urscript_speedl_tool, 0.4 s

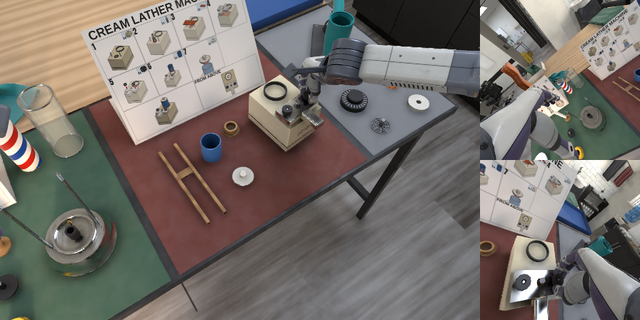R 168 662 615, 0 100 0, -15 0 99, 15, tips 11 32 124, 24 62 125, 6 62 125, -10 43 56, -22 42 51. L -310 385 202, 0 100 0, 54 0 -84, 96, tips 15 12 123, 21 -106 124, 4 -106 125, -13 -107 122, -28 -104 102. Camera 794, 0 84 54, 100 0 0

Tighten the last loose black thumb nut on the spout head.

speedl(in_tool([0.002, 0.002, -0.002, 0.00, 0.01, 0.39]), a=5) # right
rq_move(254) # right
set_thumb([0.005, 0.000, 0.000]) # right
set_index([0.000, 0.000, 0.000]) # right
set_middle([0.000, -0.003, -0.002]) # right
set_ring([0.000, 0.000, 0.000]) # right
set_little([0.000, 0.000, 0.000]) # right
speedl(in_tool([0.000, 0.000, 0.000, 0.00, 0.00, 0.00]), a=5) # left
rq_move(0) # left
set_thumb([0.000, 0.000, 0.000]) # left
set_index([0.000, 0.000, 0.000]) # left
set_middle([0.000, 0.000, 0.000]) # left
set_ring([0.000, 0.000, 0.000]) # left
set_little([0.000, 0.000, 0.000]) # left
